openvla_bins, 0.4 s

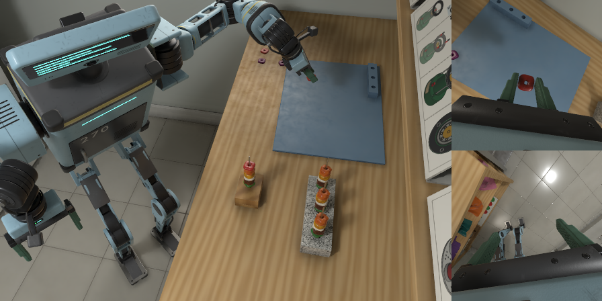R -385 197 925, 4 65 76, -78 50 -38, 110. L 284 -250 1371, 60 46 65, 13 75 -65, 33. Base. Camera 1055, -4 -65 -76

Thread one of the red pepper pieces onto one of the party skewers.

128 128 128 128 128 128 255 119 179 73 130 144 146 57 128 128 128
